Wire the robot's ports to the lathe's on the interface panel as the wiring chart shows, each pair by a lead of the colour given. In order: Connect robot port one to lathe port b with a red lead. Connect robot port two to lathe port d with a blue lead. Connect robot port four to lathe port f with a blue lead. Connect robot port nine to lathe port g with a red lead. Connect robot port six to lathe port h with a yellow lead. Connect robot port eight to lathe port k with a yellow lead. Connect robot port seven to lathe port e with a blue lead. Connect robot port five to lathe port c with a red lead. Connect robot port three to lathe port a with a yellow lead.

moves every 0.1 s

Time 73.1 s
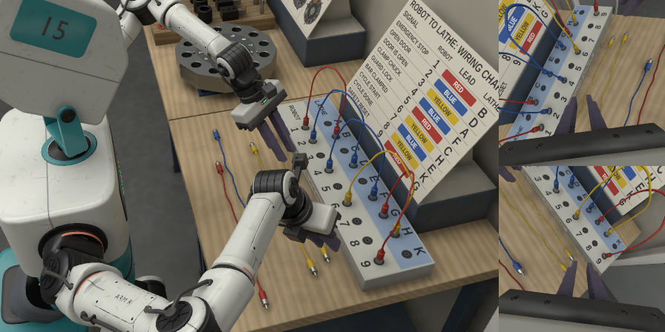C544 R541725420543587523583472452023e481663334 L523725488543589487434521428024e438658547

R497503504485490506500e510484528 L491503523513507510500e505494491
R498503505485490506500 L492503523513507510500
R498503505485491505500 L494503524512506510500
R499504506485491505500 L494504524512506510500
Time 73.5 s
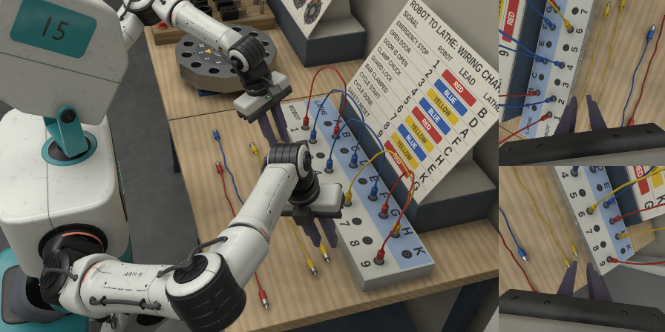C544 R540726422532594507591471472023e486657348 L520726498528596501424523439024e441656544

R500503506485491506500 L494504524512506510500
R500504506485491506500 L495504523512506510500
R500504506486491505500 L496504524512506510500
R500505506485491505500 L496505524512506510500
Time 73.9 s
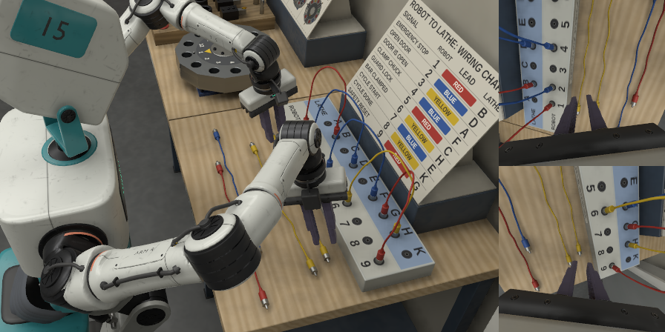C544 R540728425524596489596475491023e491655363 L517728509514598516415520451024e445656540

R501505506485491506500 L496505523513506510500
R502507506485491506500 L497506523513507510500
R502508506485491505500 L498507522512507510500
R503509507485490505500 L499509522512506510500
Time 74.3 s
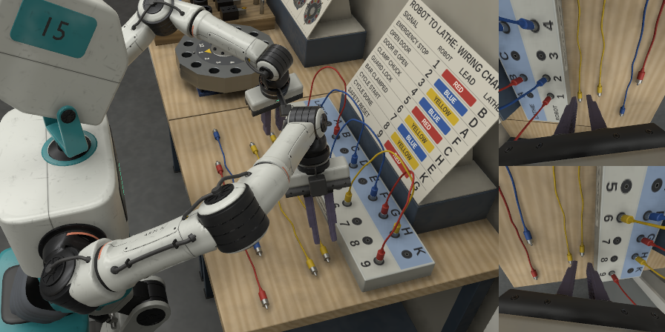C544 R540731428518594470598484510023e494657380 L516731519501594534408514464024e450657534

R504510507486491505500 L500511521512506509500e512504485
R504512506487492505500 L501512517511506508500
R505513504489493504500 L503513513509505507500
R505513503493495502500 L504513509506503505500
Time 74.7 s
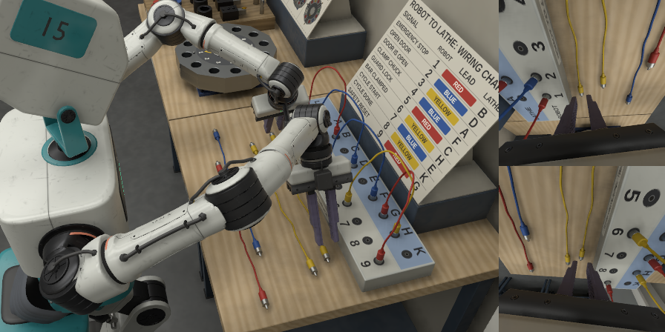C544 R542736430516588455597495524023e496663395 L517736526493588547404507473024e456660528

R505512503496497501500 L504512506504502503500
R503507502 L502506502
R501502500 L501502500
R500500500500500500500 L500500500
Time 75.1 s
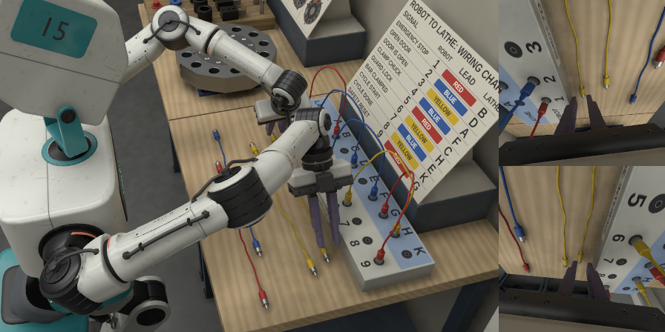C544 R543739431516587453597496526023e497665398 L518739527492587549404506474024e458663526

R500500500
hold
hold
hold
R498505498499501502500 L499505501500499500500
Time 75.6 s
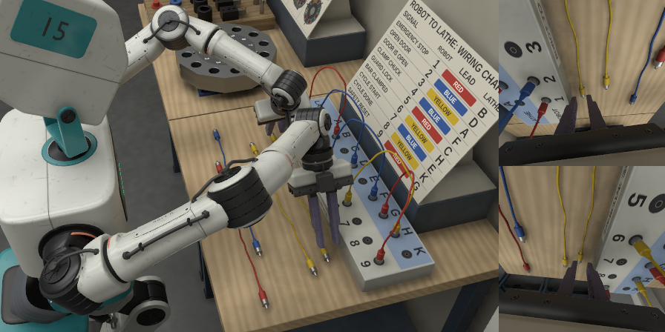C544 R543739431516587453597496525023e497666398 L518739527492587549404506474024e458663527

R495511497499503503500 L498510501
R497515498499503503500 L499514501
R499514499 L500514500
R499511500 L500511500
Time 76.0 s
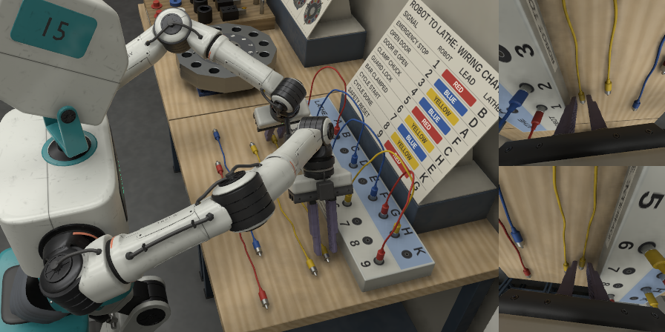C544 R542745430511587451597500522023e498669399 L517745527492587549404506473024e459665527

R500506500 L500507500
R500503500
hold
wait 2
R500500500500500500477 L500500500500500500476
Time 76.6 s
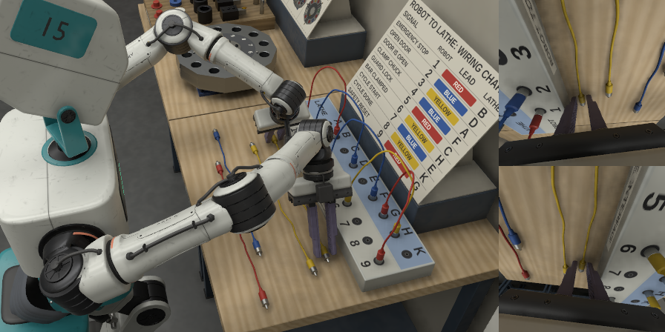C544 R542746430511587451597500522023e498670399 L517746527492587549404506473024e459666527

hold
hold
hold
hold
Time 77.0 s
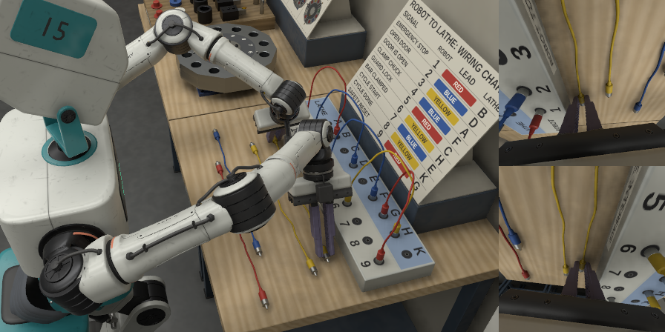C544 R542746430511587451597500522014e498670399 L517746527492587549404506473014e459666527

hold
R499495501 L498495498
R496487501501500499500 L496487494499499499500
R494478498505502498500e496480485 L495479487496497497500
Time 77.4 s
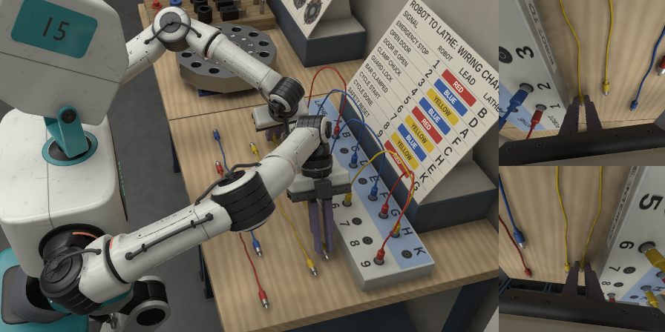C544 R541742430512587453597499522014e498668398 L516742525493587548404507472014e458664528

R493473493511504498500e496475469 L495473478492495494500
R495474489515506498500e495477457 L498474472489494491500
R497479487516507497500 L501479469488493490500
R499484485516508497500 L503484468487493489500
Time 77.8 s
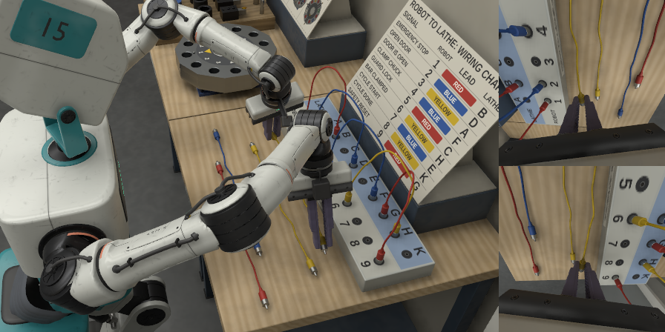C544 R539732425513595472599490512014e495658381 L516732513502594533409515461014e453658530

R501488483517508497500 L505488467487493489500e489491507
R502490482517507497500 L506490466487493489500e491493506
R503492481517507497500 L507492465486493489500e493496507
R505494481517508497500 L508494465486493489500e494498507
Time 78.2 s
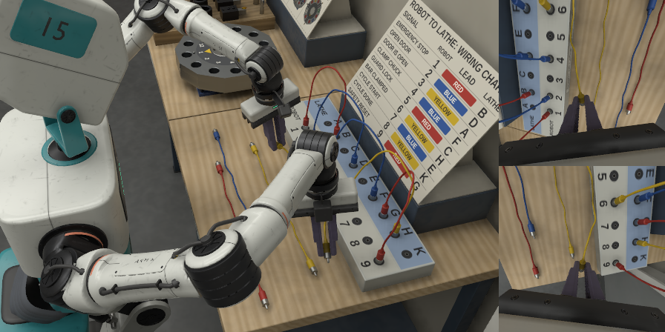C544 R540728417516599496599484497014e491657358 L518728498516598514417521448014e449655533

R505495481516508497500 L509496465486493489500e495499506
R505496480516507497500 L510497465487493489500
R506496480517507497500 L510496465487493489500
R507497481517507497500 L511496465486493489500
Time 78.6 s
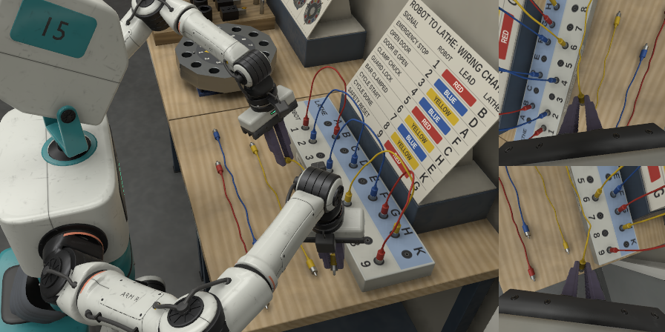C544 R543726408522596520596482481014e484664337 L523726482532595497427523435014e447654535

R507497482516507496500 L512497465486493488500
R508497483516507496500 L512498465486493488500
R508497483517507496500 L513497465487493489500
R509498484517508497500 L515497466487493489500e503496492
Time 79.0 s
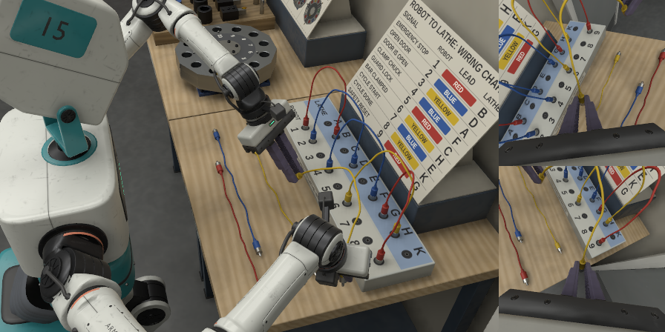C544 R546725401531586540592483466014e475675322 L529725466549586483439520423014e448654535

R510498485517508497500 L516498467487493488500e503495490
R512498487517507496500 L517498467487493488500e506497488
R514499489516507496500 L519498468486493489500e509500486
R516500493516507496500 L522499469486493489500
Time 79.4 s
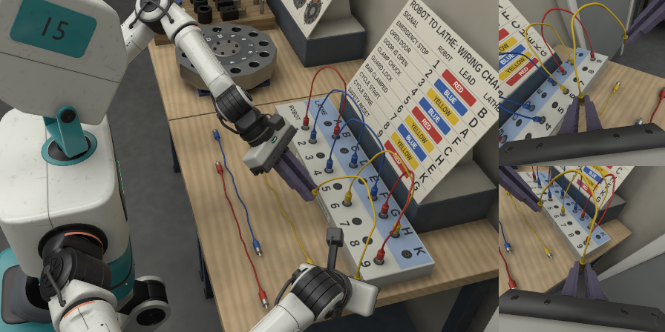C544 R552724395541572557587489452014e466685313 L537724452565571473451512414014e450653529

R518500497517507496500 L524501472487493488500
R523500503517507496500 L526501473487493488500
R527501511516507496500 L529501474487493489500
R529502520513506497500 L528500478489494491500
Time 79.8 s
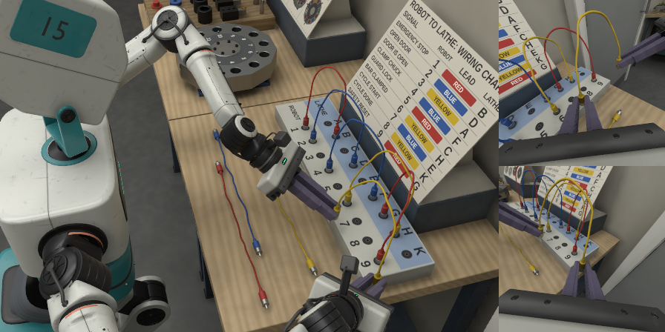C544 R562725398550554567581498441014e464690311 L548725440578555469461502408014e459661523

R530502526508504498500 L525501485493496494500e515521488
R528501530503502499500 L522501490e509511488
R525501531 L518502493e507507488
R522502530 L516503494500500499500e506506489
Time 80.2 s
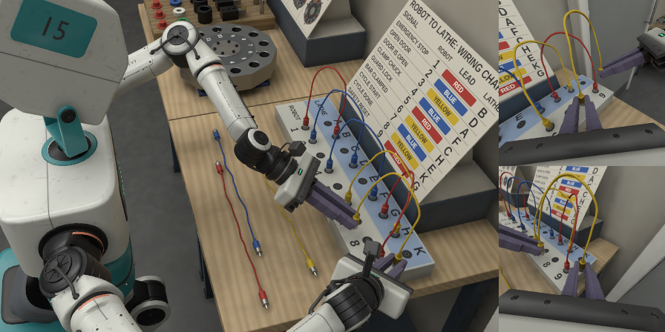C544 R574725411553550569579500439014e476686320 L557725435580550468463500407014e464668517

R520503528 L515503495e505505489
R518504524 L513504496
R514505519e516496518 L511504497
R510504513e511497513 L508504496
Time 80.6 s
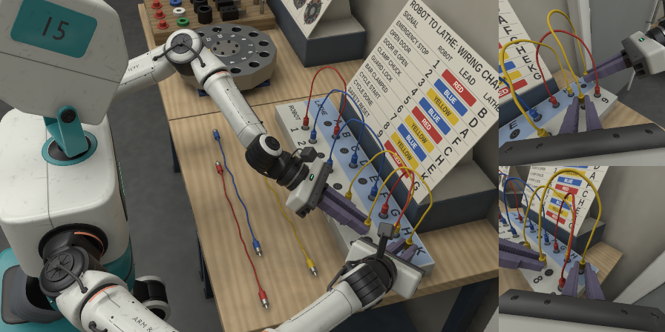C544 R582727421553550569579500439014e486684329 L563727433581550468463500407014e466670513

R506504508e507501508 L506504498
R503503504e503500504 L503503499
hold
hold
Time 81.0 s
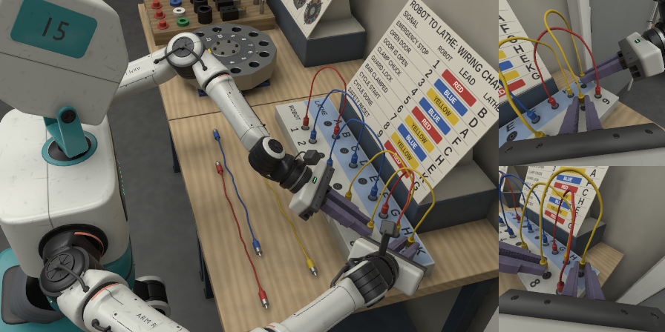C544 R583728422553550569579500439014e488683332 L564728432581550468463500407014e467671511

hold
hold
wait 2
R500503500501500500500 L500503499
R501507500 L500505498499500499500
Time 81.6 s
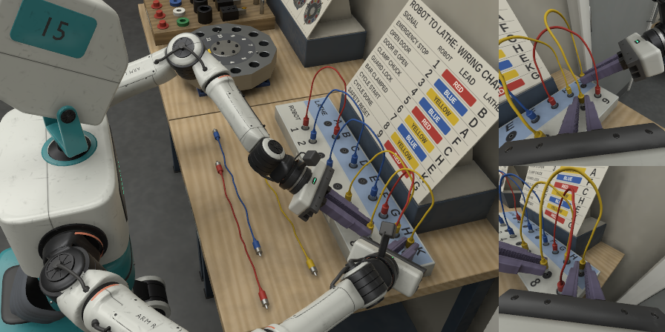C544 R583729422553550569579500439014e488684332 L564729432581549468463500407014e467672511

R501508500 L500507498
R500508501 L500508500
R500509500 L500509500
R500513499500500500500 L500513500
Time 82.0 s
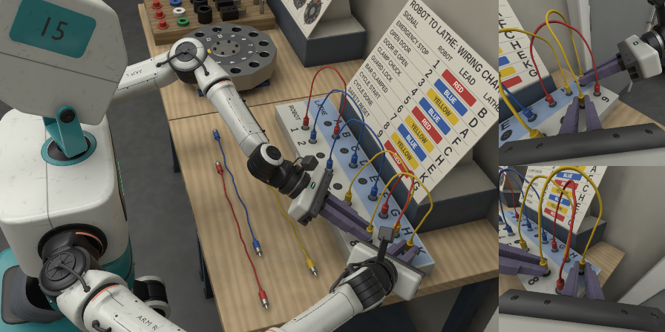C544 R583731423554548569579500439014e488686332 L564731432582547468463500407014e468675512

R500517499 L500516500
R500520500 L500519500
R500520500 L500519500501500503500
R500517500 L500514500
